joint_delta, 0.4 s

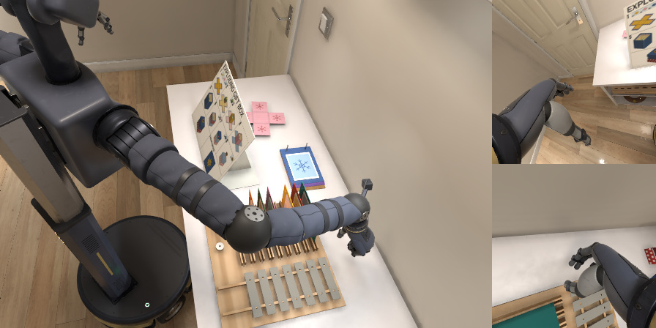R joints 15 91 -35 71 84 -56 64, 404 -706 108, 5 34 -94, 24 -92 -32, 31, tips 15 24 125, 24 70 125, 6 70 125, -10 40 66, -21 39 60. L joints 61 124 -40 142 102 -59 30, 317 373 343, 0 0 -100, -100 0 0, 96, tips 15 12 123, 21 -106 124, 4 -106 125, -13 -107 122, -28 -104 102. Torso joints 719. Base. Camera -168 -729 1002, 50 38 -78, 66 -75 6

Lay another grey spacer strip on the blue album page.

R470682263679569805484501t500500500i500500500m500500500r500500500l500500500 L500500498501497502501500 T501 B500500500
